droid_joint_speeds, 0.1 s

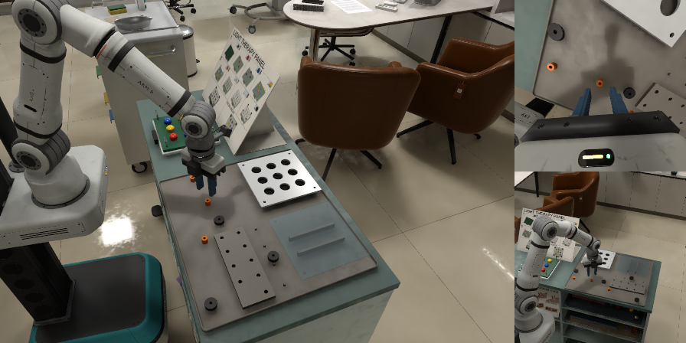R joints 23 18 114 0 48 -65, 487 -178 72, 0 0 -100, 67 -75 0, 34. Torso joints 455. Base. Camera 452 -918 781, 18 73 -66, 97 -22 1

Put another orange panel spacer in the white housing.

[0.00, 0.08, 0.06, 0.00, -0.14, 0.00, 0.69, -0.001, 0.000, 0.000, 0.00]
